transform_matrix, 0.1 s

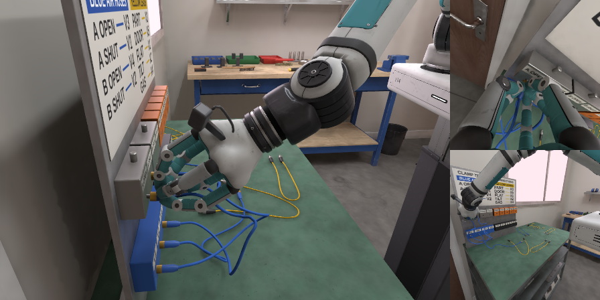R 748 446 280, 83 6 -56, -11 -96 -26, 3, tips 0 -9 143, 8 -3 142, 3 6 142, -5 13 145, -10 -8 145. Base. Camera 662 797 520, 0 -90 -45, -100 -1 1
matrix: 0.549 -0.107 0.829 0.748 -0.278 -0.959 0.060 0.446 0.788 -0.263 -0.556 0.280; gripper: 0.003; thumb: 0.000 -0.009 0.143; index: 0.008 -0.003 0.142; middle: 0.003 0.006 0.142; ring: -0.005 0.013 0.145; little: -0.010 -0.008 0.145
base: 0.000 0.000 0.000

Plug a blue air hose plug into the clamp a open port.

matrix: 0.508 -0.094 0.856 0.750 -0.283 -0.957 0.062 0.447 0.813 -0.274 -0.513 0.282; gripper: 0.017; thumb: 0.000 0.009 0.130; index: -0.018 0.006 0.120; middle: -0.012 -0.016 0.120; ring: 0.012 -0.016 0.119; little: 0.020 0.008 0.118
